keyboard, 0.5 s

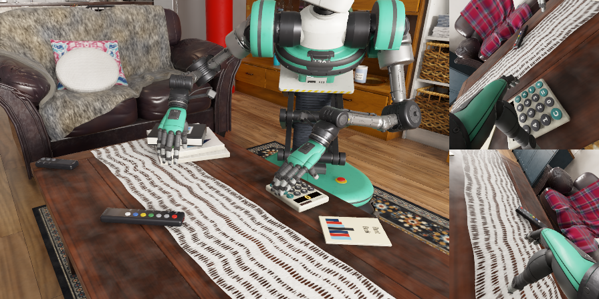R -143 450 1042, 0 100 0, -19 0 -98, 96, tips 15 -12 123, 21 106 124, 4 106 125, -13 107 122, -28 104 102. L 202 507 931, -1 100 0, 85 1 53, 96, tips 15 31 111, 21 -125 111, 4 -125 113, -13 -126 108, -30 -121 88. Camera 990, 0 39 92, 100 1 0

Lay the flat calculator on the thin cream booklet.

L> f16
